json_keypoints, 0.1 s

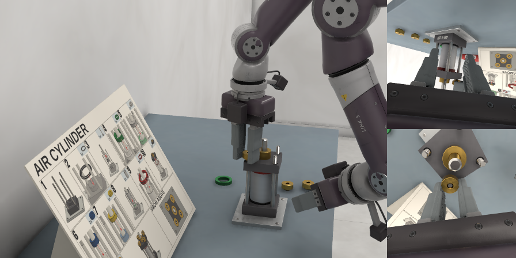R 507 31 143, 0 0 -100, -96 29 0, 24. L 367 73 88, 66 -48 -57, 59 81 0, 42. Base. Camera 173 1162 633, 34 -87 -35, -93 -37 1
{"right": {"points": [507.3, 31.6, 262.8, 527.9, 25.1, 142.7, 485.7, 37.8, 142.9]}, "left": {"points": [287.7, 131.6, 156.8, 385.2, 98.3, 88.0, 348.9, 48.5, 88.2]}, "base": [0.0, 0.0, 0.000]}

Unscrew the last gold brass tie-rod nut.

{"right": {"points": [502.9, 30.0, 262.9, 511.3, 33.1, 142.9, 491.9, 28.1, 143.1]}, "left": {"points": [287.7, 131.3, 156.9, 385.2, 98.0, 88.0, 348.9, 48.2, 88.2]}, "base": [0.0, -0.1, 0.000]}
